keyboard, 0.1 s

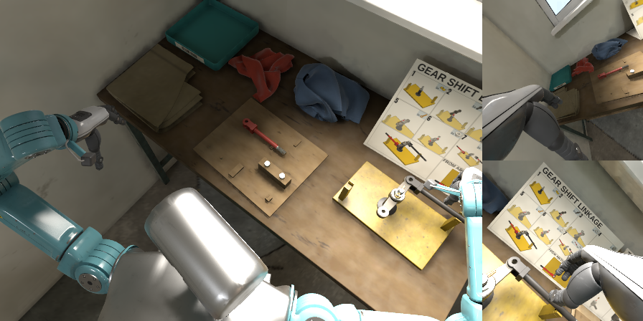R 484 850 321, 0 100 0, 67 0 74, 30, tips 15 25 125, 24 69 126, 6 69 125. L -334 671 395, 0 100 0, -24 0 -97, 96, tips 15 12 123, 21 -106 124, 4 -106 125. Base. Camera 1830, -5 89 45, 100 5 0

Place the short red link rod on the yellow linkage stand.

R> r1
